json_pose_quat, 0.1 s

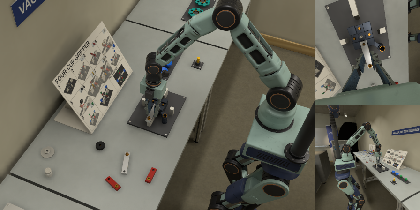R 516 53 72, 0 0 -100, -100 0 0, 21. Base. Camera 110 1099 1424, 22 -61 -76, -92 -38 4
{"arm": {"position": [0.516, 0.053, 0.072], "rotation": [0.001, -0.707, 0.707, 0.002], "gripper": 0.021}, "base": [0.000, 0.000, 0.000]}

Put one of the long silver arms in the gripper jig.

{"arm": {"position": [0.516, 0.053, 0.070], "rotation": [0.001, -0.707, 0.707, 0.003], "gripper": 0.044}}
